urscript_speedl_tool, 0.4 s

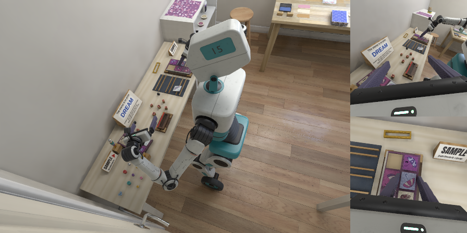R -97 1135 1219, -46 88 13, 35 4 94, 59. L -286 925 549, 5 47 88, 94 -31 11, 128. Base. Camera 1181, -11 85 52, 99 12 0

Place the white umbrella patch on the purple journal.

speedl(in_tool([0.008, -0.058, -0.039, -0.01, -0.18, -0.02]), a=5) # right
rq_move(138) # right
speedl(in_tool([0.000, 0.000, 0.000, 0.00, 0.00, 0.00]), a=5) # left
rq_move(0) # left
set_base([0.000, 0.000, 0.000])
